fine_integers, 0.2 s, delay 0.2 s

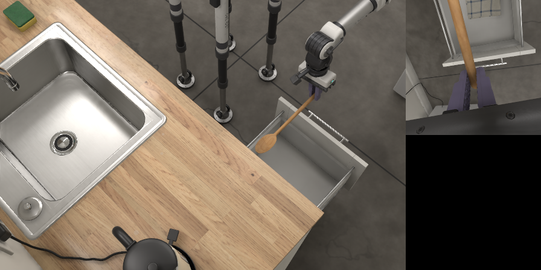R 572 -193 780, 18 -7 -98, -98 0 -18, 11. Camera 913 -970 2177, -33 27 -90, 71 70 -4
57229,-19257,78014,-21541,21584,-2706,1115

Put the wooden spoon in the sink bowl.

56892,-19242,83587,-21701,21547,-2567,0
